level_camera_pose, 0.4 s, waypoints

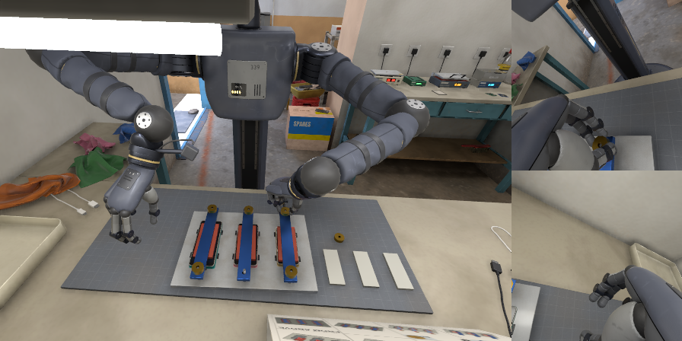R -231 409 337, 0 100 -1, -44 -1 -90, 38, tips 15 20 124, 23 73 125, 7 73 125, -10 40 66, -22 39 60. L 91 470 457, 0 100 0, 47 0 -88, 9, tips 27 -36 123, 25 -61 125, 4 -59 125, -10 -43 55, -22 -42 51. Base. Camera 533, 1 60 80, 100 -2 0
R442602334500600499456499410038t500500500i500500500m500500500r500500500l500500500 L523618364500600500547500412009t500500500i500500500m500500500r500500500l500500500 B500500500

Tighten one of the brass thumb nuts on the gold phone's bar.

Ri500501500m501500500 L523616364500600500547500412019t499506500i500495500m500495500
